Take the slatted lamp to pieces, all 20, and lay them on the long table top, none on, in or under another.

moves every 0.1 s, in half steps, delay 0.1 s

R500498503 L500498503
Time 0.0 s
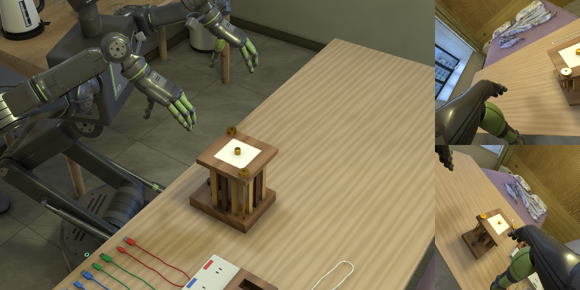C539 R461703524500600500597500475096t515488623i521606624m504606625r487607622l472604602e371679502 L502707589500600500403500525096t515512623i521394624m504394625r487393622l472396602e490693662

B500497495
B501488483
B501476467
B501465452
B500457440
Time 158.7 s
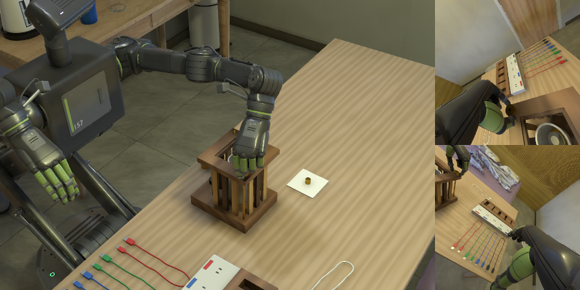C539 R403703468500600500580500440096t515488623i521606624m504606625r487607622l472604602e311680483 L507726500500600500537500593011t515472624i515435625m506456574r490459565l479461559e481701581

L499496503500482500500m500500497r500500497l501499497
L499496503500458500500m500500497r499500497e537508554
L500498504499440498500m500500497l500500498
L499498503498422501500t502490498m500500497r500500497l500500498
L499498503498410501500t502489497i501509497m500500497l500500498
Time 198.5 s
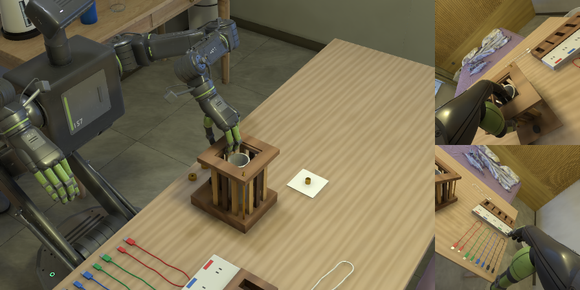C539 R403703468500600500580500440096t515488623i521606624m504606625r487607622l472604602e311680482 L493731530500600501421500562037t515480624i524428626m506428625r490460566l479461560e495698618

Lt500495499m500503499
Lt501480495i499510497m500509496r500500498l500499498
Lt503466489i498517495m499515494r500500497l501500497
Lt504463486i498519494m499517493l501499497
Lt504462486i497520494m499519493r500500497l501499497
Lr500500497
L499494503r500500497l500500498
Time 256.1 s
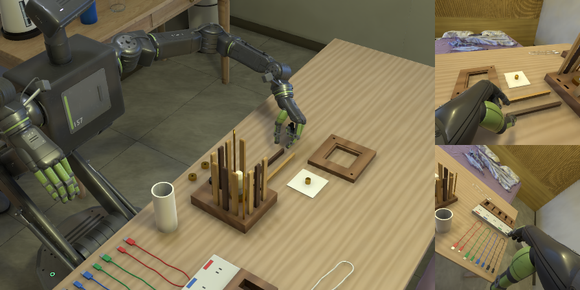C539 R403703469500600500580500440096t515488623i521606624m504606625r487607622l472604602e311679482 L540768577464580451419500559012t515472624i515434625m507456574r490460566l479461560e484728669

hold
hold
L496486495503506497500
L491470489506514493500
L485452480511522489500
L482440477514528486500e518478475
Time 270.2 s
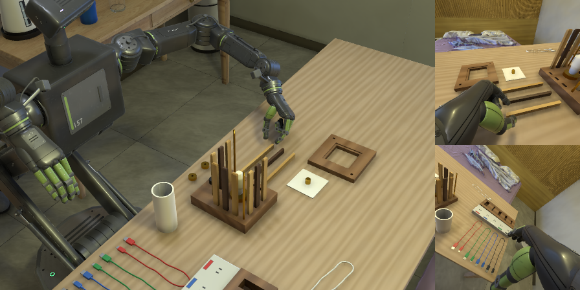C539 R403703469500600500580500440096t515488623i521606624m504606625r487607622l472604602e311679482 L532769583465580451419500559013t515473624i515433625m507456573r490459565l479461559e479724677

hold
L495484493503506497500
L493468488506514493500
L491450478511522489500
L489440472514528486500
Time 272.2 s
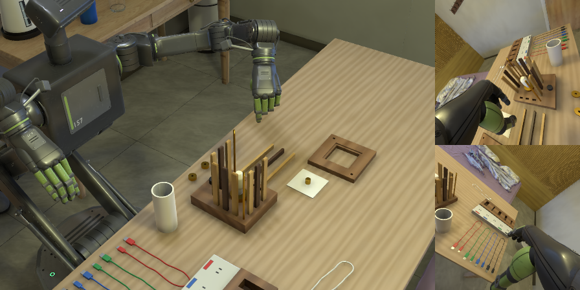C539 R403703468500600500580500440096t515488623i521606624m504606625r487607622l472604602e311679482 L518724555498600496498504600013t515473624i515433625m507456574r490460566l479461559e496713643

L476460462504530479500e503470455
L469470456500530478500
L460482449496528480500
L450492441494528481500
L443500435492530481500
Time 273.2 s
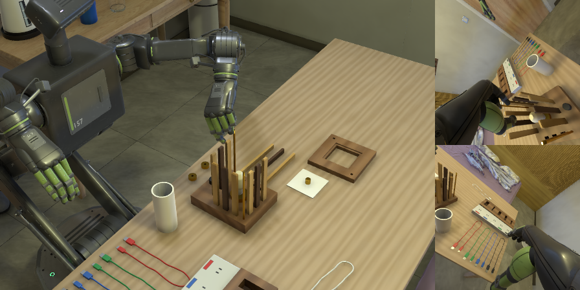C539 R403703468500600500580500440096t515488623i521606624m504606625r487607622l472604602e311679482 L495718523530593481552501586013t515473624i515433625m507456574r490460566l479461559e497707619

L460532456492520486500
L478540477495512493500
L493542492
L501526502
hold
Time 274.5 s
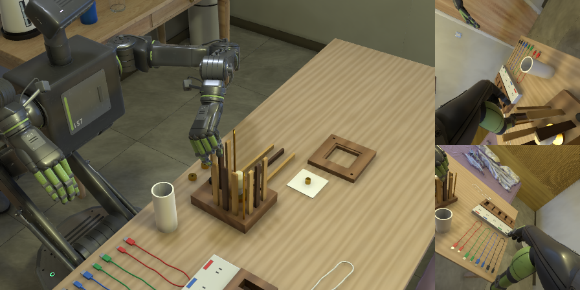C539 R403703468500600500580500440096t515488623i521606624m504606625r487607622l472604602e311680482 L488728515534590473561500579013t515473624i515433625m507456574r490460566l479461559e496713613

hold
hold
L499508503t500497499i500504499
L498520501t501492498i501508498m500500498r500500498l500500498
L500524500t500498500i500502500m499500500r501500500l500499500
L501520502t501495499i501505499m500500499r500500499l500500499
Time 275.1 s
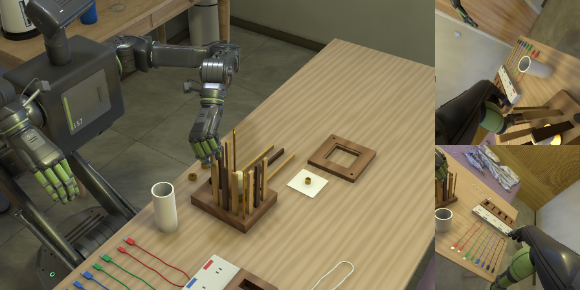C539 R403703468500600500580500440096t515488623i521606624m504606625r487607622l472604602e311680482 L488731515534590473562500579006t515468623i516439624m507456573r490460565l479461558e496715613

L499516503t500503501i500497501m500500501r500500501l500500501e502502506
L499512503t500496499i500504499m500500499r499500500l501500500
Lt499501501i499499501m500500501r500500501l500500501
Lt500497500i500503500
Lt500501501i500499501
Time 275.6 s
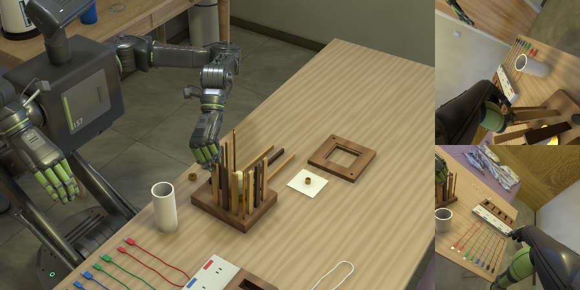C539 R403703468500600500580500440096t515488623i521606624m504606625r487607622l472604602e311679482 L488734515534590473562500579004t515467624i516440625m506457574r490460566l479461559e497716614

Lt500497499i500503499
Lt500498501i500503501
Lt500497501
Li500503501
Lt500495500i501506500
Lt500494499i501507499
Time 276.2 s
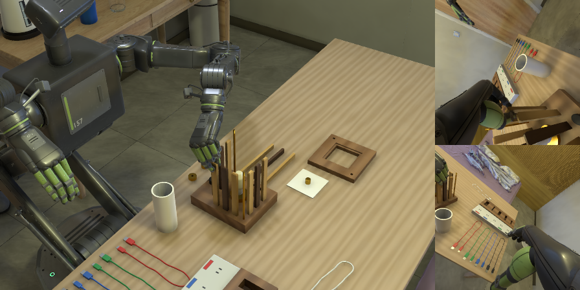C539 R403703468500600500580500440096t515488623i521606624m504606625r487607622l472604602e311679482 L488734515534590473561500579000t515464625i516443626m506456574r490460566l479461559e497716614

Lt500496499i501506498
Lt501490496i502511495m500500498r500500498l500500498
Lt502483494i503517493m500500497r500500497l501500497
Lt502481493i503518493m500500497
Lm500500497r500500497l501499497
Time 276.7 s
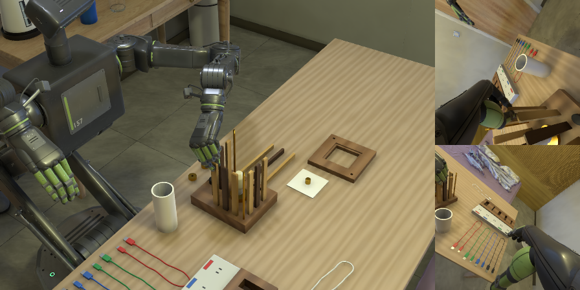C539 R403703468500600500580500440096t515488623i521606624m504606625r487607622l472604602e311679482 L488734515534590473562500579000t515463624i516445626m506456572r490460564l479461557e497716614

L499496503m500500497r500500497
L501492502m500500497l500500498
L501484502m500500497r500500497l500500498
L499478503
L499474503m500500497r500499497l500499498
L501470502
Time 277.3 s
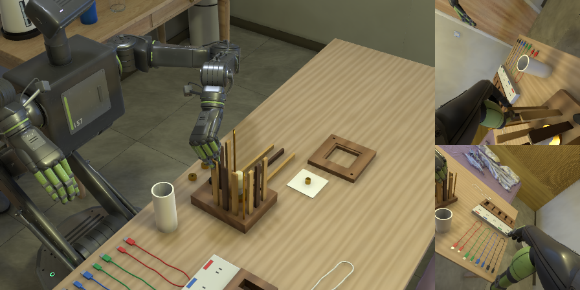C539 R403703468500600500580500440096t515488623i521606624m504606625r487607622l472604602e311679482 L488732515534590473562500579000t515463624i516445626m507456567r490460559l479460553e497715614

L501464502m500500497l500499498
L500456504
L500440504m500499498r500499499l500499499
L502420504
L502408506500494500500
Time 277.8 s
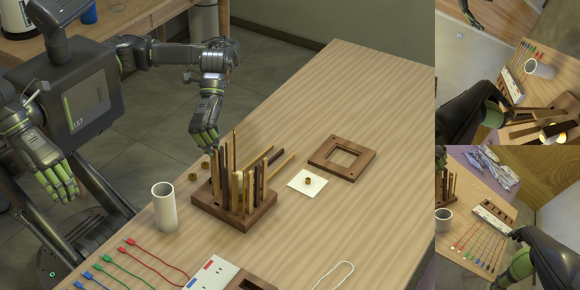C539 R403703468500600500580500440096t515488623i521606624m504606625r487607622l472604602e311679482 L488721515534590473561500579000t515463624i516445626m507456563r490459557l478459551e496709612

L507402508499484498500r499499499
L516418517500476500500e487440501
L527440528500470500500
L538466541500466500500
L548486547500464500500
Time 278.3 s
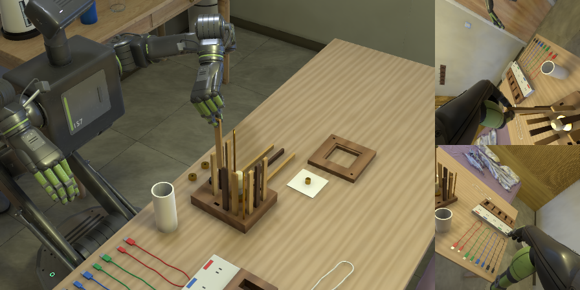C539 R403703468500600500580500440096t515488623i521606624m504606625r487607622l472604602e311679482 L492699518538590479548500588000t515463624i516445626m507455563r490458556l478458551e493695610

L549498551499464498500
L549502551499464498500
L548506554501466502500
L547510556501466508500
L545514557498468512500
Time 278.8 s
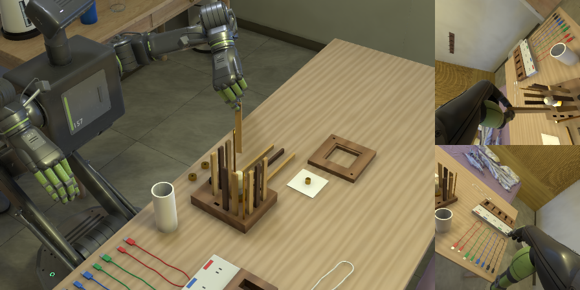C539 R403703468500600500580500440096t515488623i521606624m504606625r487607622l472604602e311680482 L505699532543590493516500599000t515463624i516445626m507455563r490458556l478458551e494694621

L545518557499468513500e504508546
L545520557500468515500
L545518557500468515500
L543520558500468515500
L541522557498468516500
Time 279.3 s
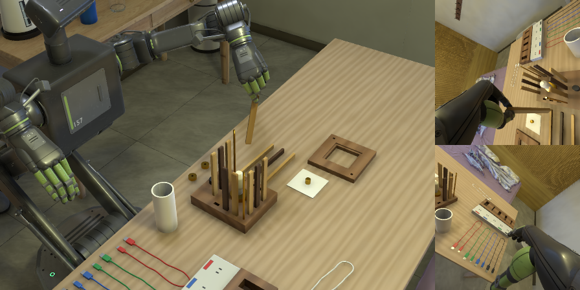C539 R403703468500600500580500440096t515488623i521606624m504606625r487607622l472604602e310679482 L517704547531595503486501599000t515463624i516445626m507455563r490458556l478458551e495697633

L535528553494470518500
L526536548491474521500
L520542544488478524500
L519544542486480525500
L517544541486478525500t503482493r500499500
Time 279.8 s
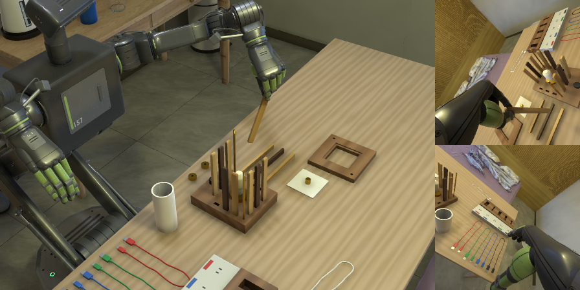C539 R403703468500600500580500440096t515488623i521606624m504606625r487607622l472604602e310679482 L525713560512599503460502592000t515463624i516445626m507455563r490458556l478458551e495704644

L515546541486478525500
L515548541486478525500
L515548541488478524500e482522551
L510548541486480523500
L503548540484480524500
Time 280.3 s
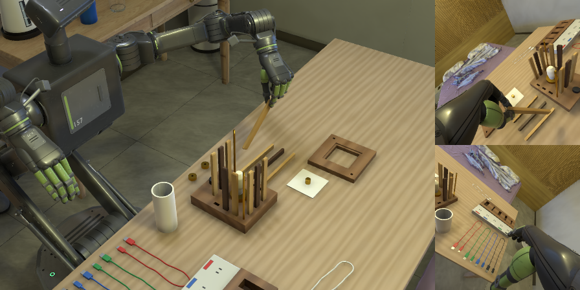C539 R403703469500600500580500440096t515488623i521606624m504606625r487607622l472604602e310679482 L528726571489599491442501581000t515462624i516445626m507455563r490457556l478458551e491712657

L494550537481480523500
L486550534479482522500
L481552532479482522500
L480552530479482522500
L479556528476482521500
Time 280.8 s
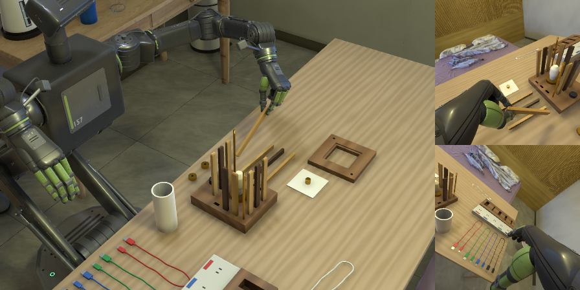C539 R403703469500600500580500440096t515488623i521606624m504606625r487607622l472604602e310679482 L526740580472591470428501570000t515462624i516445626m507455563r490457556l478458551e483717673

L481558527476482521500
L485556521483486516500
L493548509
L497538503499498503500
L500530500
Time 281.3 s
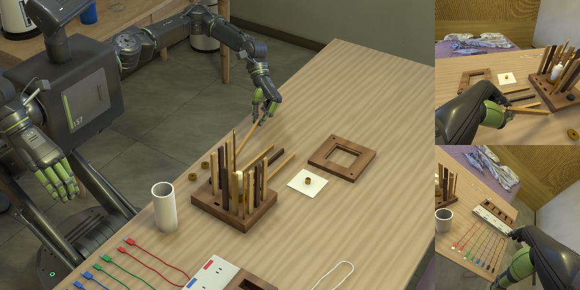C539 R403703469500600500580500440096t515488623i521606624m504606625r487607622l472604602e310679482 L521754585464580451420500559000t515462624i516445626m507455563r490457556l478458551e474717684

L503528503
L506532508
L508536514
L511540515
L509540511
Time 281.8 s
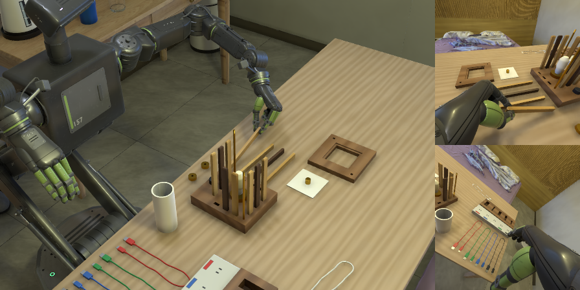C539 R403703469500600500580500440096t515488623i521606624m504606625r487607622l472604602e310679482 L522764587464580451419500559000t516462624i516445626m507455563r490457556l478458551e473718684

L507540508t503483494i503518492
L504538505
L503532503
L501522502
L501512502
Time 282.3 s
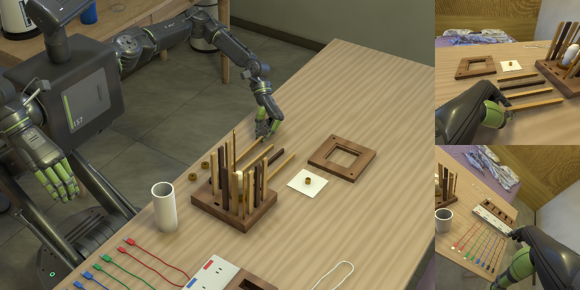C539 R403703469500600500580500440096t515488623i521606624m504606625r487607622l472604602e310679482 L524774589464580451419500559000t516462624i516446626m507455563r490457556l478458551e474720683

hold
hold
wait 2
L501498497
L500498496
hold
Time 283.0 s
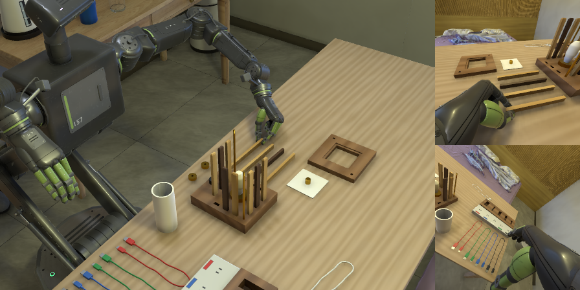C539 R403703469500600500580500440096t515488623i521606624m504606625r487607622l472604602e310679482 L524776589464580451419500559000t516462624i516446626m507455563r490457556l478458551e474721683

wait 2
Lt501491497i501509497
Lt501500500i500501500
Lt500502500i500498500
Lt500504500i500496500
Lt500508500i499491499m500500502r500501502l500501501
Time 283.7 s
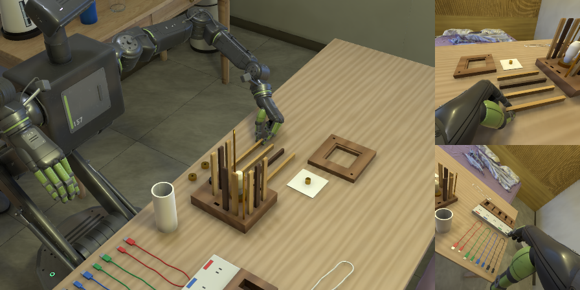C539 R403703469500600500580500440096t515488623i521606624m504606625r487607622l472604602e310679482 L524776589464580451419500559000t516464625i516444626m507455563r490457556l478458551e474721683

Lt500508500i499491499m500503504r500500504l500501503
Lt499504500i499494500m500500505r500501504l500501503
Li499498500m500500504r500503504l501502506
L499496498t499500500i499499500m500498505r500502504
L499488498m500500506r500501505l500500503
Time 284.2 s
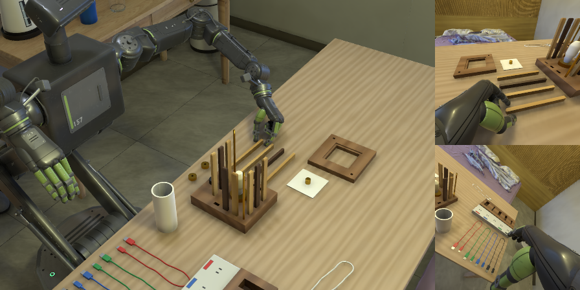C539 R403703469500600500580500440096t515488623i521606624m504606625r487607622l472604602e310679482 L524776589464580452419500559011t515471624i515435625m507456568r490459561l478460555e474721683

L500474500t500501500i500499500l500500502
L500460500t500501500m499501503
L500462500r500500501
L497480499
hold
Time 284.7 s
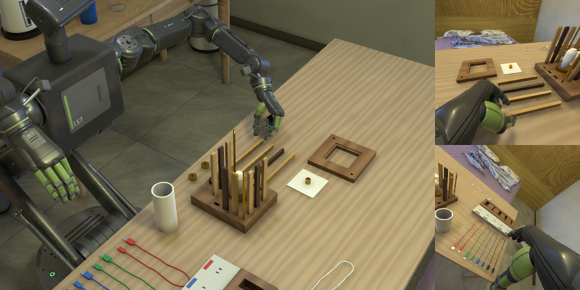C539 R403703469500600500580500440096t515488623i521606624m504606625r487607622l472604602e310679482 L524769589464580452419500559012t515472625i515434625m506457574r490460566l478461559e474719684

hold
hold
L501486491503506497500
L499470483506514493500
L498452473511522489500
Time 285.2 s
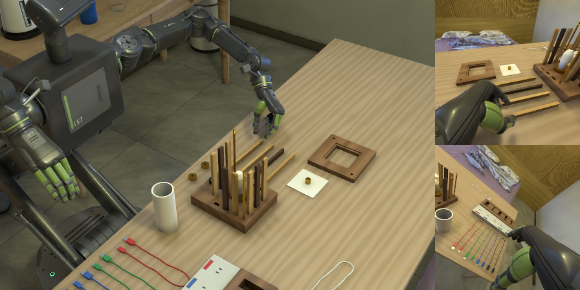C539 R403703469500600500580500440096t515488623i521606624m504606625r487607622l472604602e310679482 L524766588464581454421500562012t515472625i515434625m506457574r490460566l478461559e474719683

L497442467514526486500
L497434462513530484500e537498459
L497434462513530484500
L497434460514530486500
L496438458514530486500
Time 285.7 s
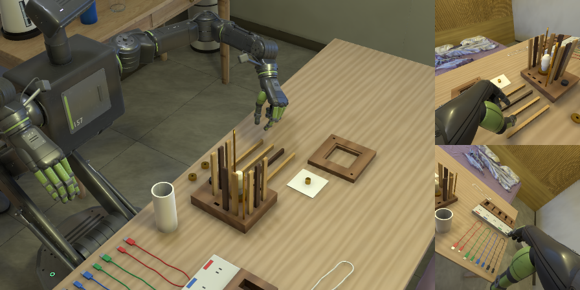C539 R403703469500600500580500440096t515488623i521606624m504606625r487607622l472604602e311679482 L524751579466590473440501580012t515472625i515434625m506457574r490460566l478461559e482720674

L495444457510530483500
L494452455507530480500
L494454453504528479500
L493456451504528479500
L493456451504530479500
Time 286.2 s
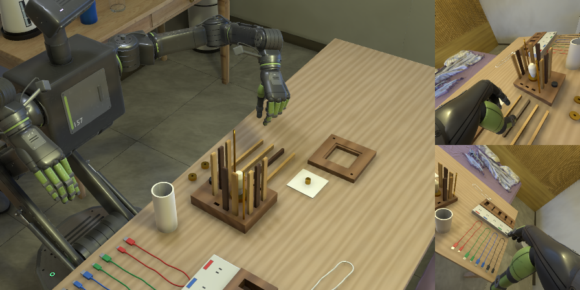C539 R403703469500600500580500440096t515488623i521606624m504606625r487607622l472604602e311679482 L523737568477597488464503593012t515472625i515434625m506457574r490460566l478461559e491717659

L493456451502530480500
L493456451502528480500
L494458453502528480500e512474445
L492458454504530479500
L492458454504530479500
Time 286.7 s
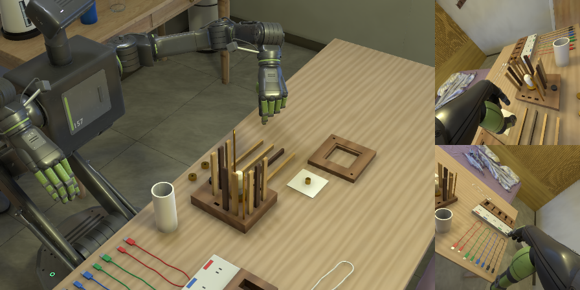C539 R403703468500600500580500440096t515488623i521606624m504606625r487607622l472604602e311680482 L522727555494600496492504600012t515472625i515434625m506457574r490460566l478461559e496712644

L491458452502530480500
L489462453502528478500
L479470448500528478500
L466482443498530479500
L452494435494530481500e499494461
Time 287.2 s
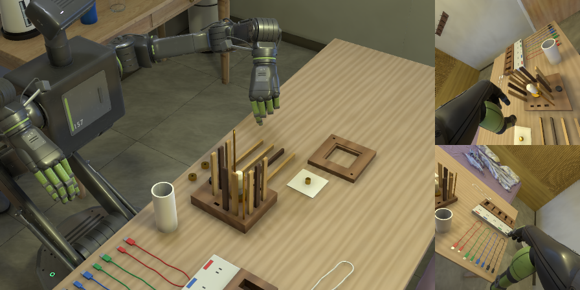C539 R403703468500600500580500440096t515488623i521606624m504606625r487607622l472604602e311680482 L519717541513599497520501598012t515472625i515434625m506457574r490460566l478461559e497705628

L442502433492528480500
L440506432490530480500
L438508433491530482500
L440504434491528482500
L441506436491528482500e493502457
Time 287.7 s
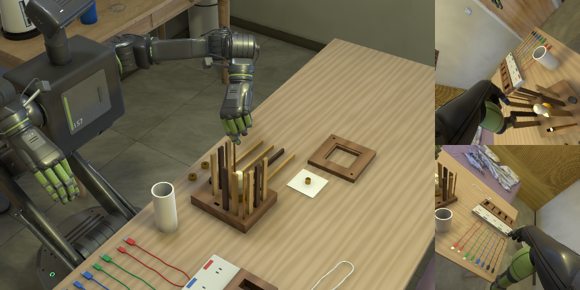C539 R403703468500600500580500440096t515488623i521606624m504606625r487607622l472604602e311679482 L504718522528595484546501589012t515472625i515434625m506457574r490460566l478461559e496705617

L449518445491526484500
L461532458493522488500
L479542476495512493500
L493540492
L501526502500500500500
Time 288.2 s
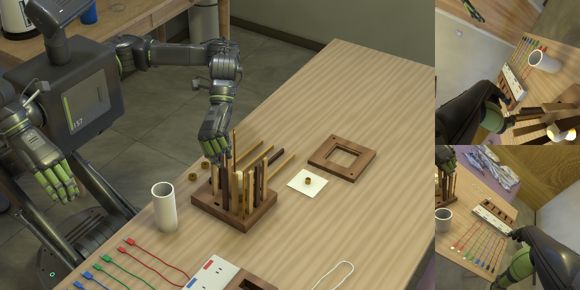C539 R403703468500600500580500440096t515488623i521606624m504606625r487607622l472604602e311679482 L494726509535590473562500579012t515472625i515434625m506457574r490460566l478461559e495709608

hold
hold
hold
hold
L500498504
L500496506
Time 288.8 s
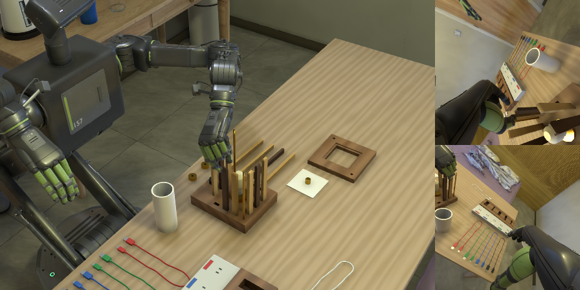C539 R403703468500600500580500440096t515488623i521606624m504606625r487607622l472604602e311679482 L494728509535590473562500579012t515472625i515434625m506457574r490460566l478461559e495711608

L500496506
hold
hold
L500508504i500501500
L500520504t500499500
L500524504t501494499i501505499r500500499
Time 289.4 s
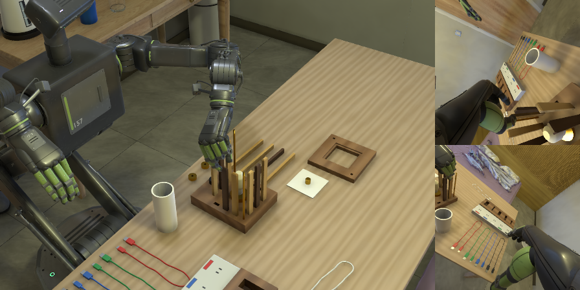C539 R403703468500600500580500440096t515488623i521606624m504606625r487607622l472604602e311679482 L494729510535590473562500579012t515472624i515434625m506457574r490460566l478461559e495711609

L501520502t500496500i500504500r500500501
L501516502t500496499i500504499r501500500
L500512504t499500500i500501500r500500501
L500504504t500496499i500504499r500500499
Lt500501501i500500501r499500500
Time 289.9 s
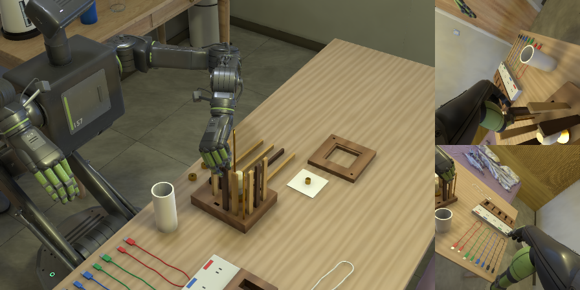C539 R403703468500600500580500440096t515488623i521606624m504606625r487607622l472604602e311679482 L494734510535590473562500579005t515468624i516438625m506457574r490460566l478461559e496715610

L501498502t500497499i500503499r500500499
Lt500498501i500502501r500500501
Lt500496500i500503500
Li500502501
Lt500496500i501505500
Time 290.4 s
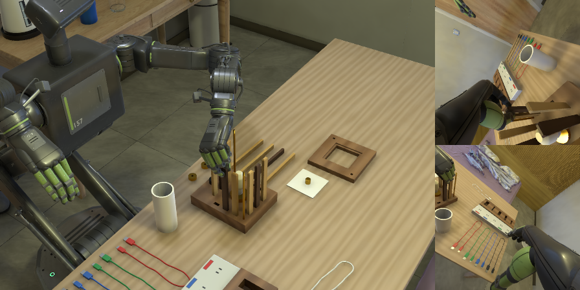C539 R403703468500600500580500440096t515488623i521606624m504606625r487607622l472604602e311679482 L494734510535590473562500579000t515464624i516442625m506457574r490460566l478461559e496715610

Lt500496500
Lt500498499i500503499r500500499
Lt501491496i501509496m500500498r500500498l501500499
Lt502485494i503515494m501500497r500500497l501500497
Lt502483494i503516494r500500497
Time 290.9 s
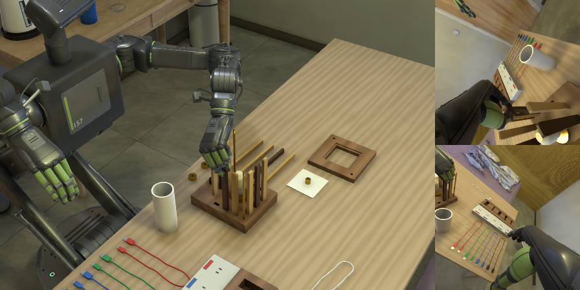C539 R403703468500600500580500440096t515488623i521606624m504606625r487607622l472604602e311679482 L494734510534590473562500579000t515463624i516444625m506457573r490460565l479461559e496715610

Li502515494m500500497r500500497l501500497
Lm500500497r500500497
L499494503m500500497r500500497l500500498
L500488504m500500497r500500497l500500498
L500480504
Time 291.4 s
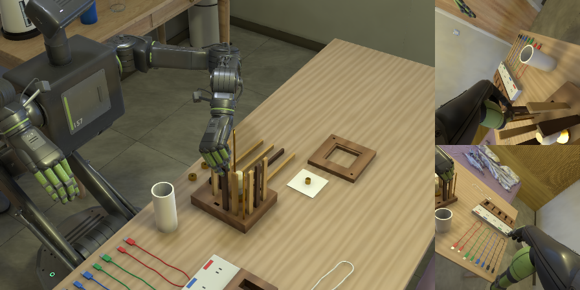C539 R403703468500600500580500440096t515488623i521606624m504606625r487607622l472604602e311679482 L494734510534590473562500579000t515462624i516445625m506457568r490460561l479461554e496715610

L499474503m500500497r500499497l500499498e499482498
L499470503
L499468503m500500497
L499462503
L499448503m500499498r500499499l500499499
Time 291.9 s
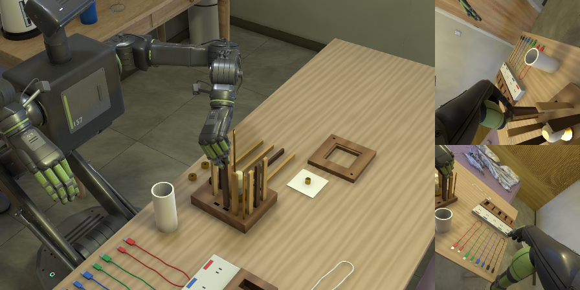C539 R403703468500600500580500440096t515488623i521606624m504606625r487607622l472604602e310679482 L494727510534590473562500579000t515462624i516445625m507456564r490459557l479460552e496711609

L500430504
L503412507500498500500
L506402508500488500500r499499499l500499499e485440491
L508410514500478500500
L517430525500472500500
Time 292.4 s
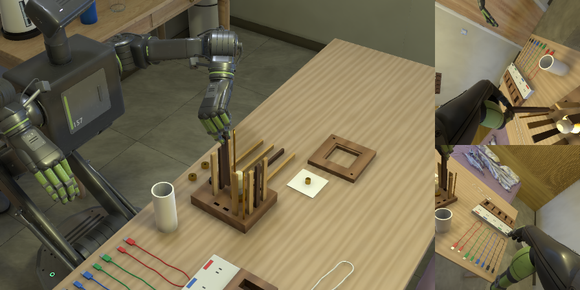C539 R403703468500600500580500440096t515488623i521606624m504606625r487607622l472604602e310679482 L495706511536590475557500582000t515462624i516445625m507455563r490458556l478458551e493700606

L527452539499468498500
L539478549499466498500
L544494555500466500500
L545500557500464500500
L543502558500464500500e505494550
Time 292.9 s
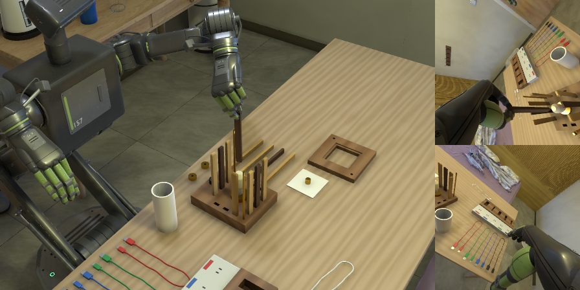C539 R403703468500600500580500440096t515488623i521606624m504606625r487607622l472604602e311679482 L504698523542590487530500596000t515462624i516445625m507455563r490458556l478458551e493693613

L541506557500466504500
L541510559499466509500
L541516559499468513500
L542518561500468515500
L540518561500468515500
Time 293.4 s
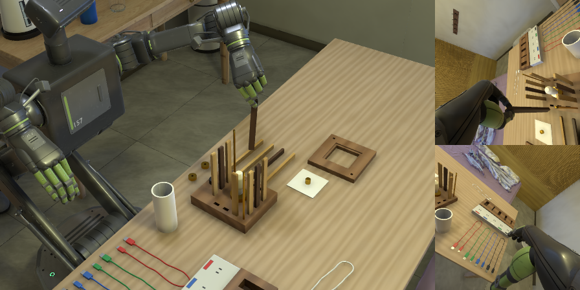C539 R403703468500600500580500440096t515488623i521606624m504606625r487607622l472604602e311679482 L516701538537593500498501600000t515462624i516445625m507455563r490458556l478458551e495694625

L540518559500468515500
L538522560498468516500e499510544
L533526560498468516500
L521532556493474520500
L511540554488476524500
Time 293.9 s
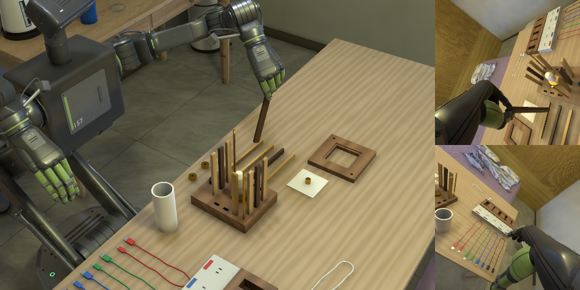C539 R403703468500600500580500440096t515488623i521606624m504606625r487607622l472604602e311679482 L525708554521597507468500595000t515462624i516445625m507455563r490458556l478458551e495697637

L506544552486478525500
L502546553488478524500
L502548551486478525500
L502546551486480525500
L503546550486480525500
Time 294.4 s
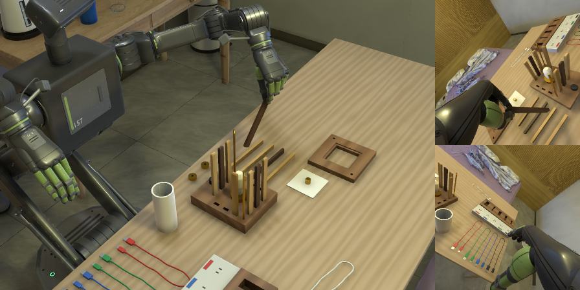C539 R403703468500600500580500440096t515488623i521606624m504606625r487607622l472604602e311679482 L525721568498600496449502586000t515462624i516445625m507455563r490458556l478458551e493707653

L502548551486478525500
L496548547484480524500
L488548544483480522500
L481550543481480523500
L473550539479482522500
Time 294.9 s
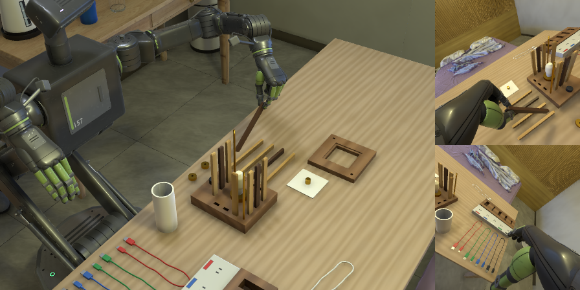C539 R403703469500600500580500440096t515488623i521606624m504606625r487607622l472604602e311679482 L523735580478595479433501574000t515462624i516445625m507455563r490458556l478458551e485714669

L470552538479482522500
L470554538479482522500
L474556537478482520500
L476558531480484519500
L482552520487490512500
